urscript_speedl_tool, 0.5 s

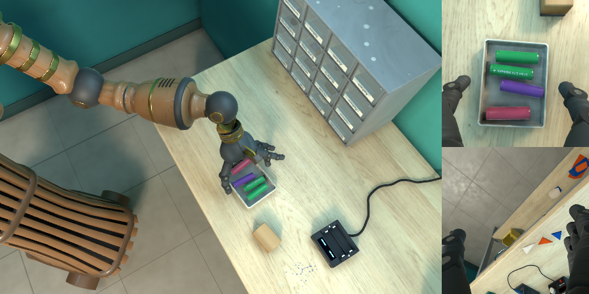R -36 712 -162, 0 100 0, 26 0 97, 126, tips 0 -75 145, 23 74 147, 0 74 147, -23 74 147. L 48 899 293, 28 87 -41, -82 -1 -58, 114, tips 0 66 145, 23 -100 131, 0 -65 147, -23 -103 129. Camera 1825, -3 92 39, 100 3 0

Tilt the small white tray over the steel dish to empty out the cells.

speedl(in_tool([0.002, -0.002, 0.000, 0.00, 0.00, 0.00]), a=5) # right
rq_move(0) # right
set_thumb([0.000, 0.000, 0.000]) # right
set_index([0.000, 0.000, 0.000]) # right
set_middle([0.000, 0.000, 0.000]) # right
set_ring([0.000, 0.000, 0.000]) # right
speedl(in_tool([-0.020, 0.001, 0.041, 0.00, 0.00, 0.00]), a=5) # left
rq_move(24) # left
set_thumb([0.000, 0.000, 0.000]) # left
set_index([0.000, 0.000, 0.000]) # left
set_middle([0.000, 0.000, 0.000]) # left
set_ring([0.000, 0.000, 0.000]) # left
